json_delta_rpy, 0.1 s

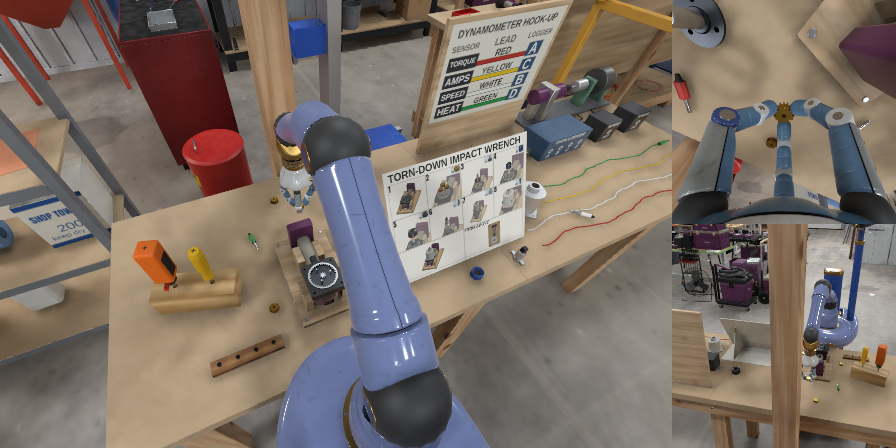R 636 -32 64, 0 0 -100, -21 98 0, 19, tips 0 -18 146, 15 9 146, -15 9 146. Base. Camera 12 121 733, 59 -25 -77, -39 -92 0

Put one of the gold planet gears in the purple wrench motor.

{"arm": {"position": {"x": -6.6, "y": 0.3, "z": 22.5}, "grip": 0.03}}
